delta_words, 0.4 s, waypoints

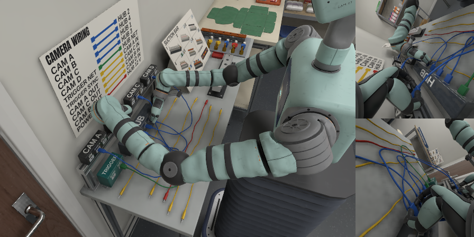R -105 795 748, -27 96 -1, -23 -7 -97, 5, tips 18 26 91, 15 51 92, 5 37 53. L -204 687 643, -22 97 14, -42 3 -91, 3, tips 16 -28 91, 16 -49 92, 6 -38 53. Base. Camera 829, 0 72 70, 100 0 0

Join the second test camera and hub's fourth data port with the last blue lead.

R left 11 down 1 away 5 ccw 1 close 5t500521487i505480486m500500500 L left 10 away 4 cw 3 close 3t500480487i503519486m500500500 B500500500
